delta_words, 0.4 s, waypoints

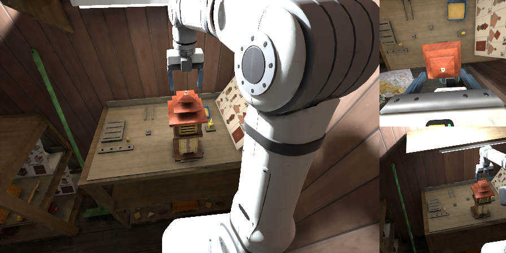R -15 328 515, 0 100 1, 99 0 13, 86. Head -6 46. Camera 722, 0 72 69, 100 0 0

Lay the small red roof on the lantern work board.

R down 9 near 1 tipaway 0 E500500
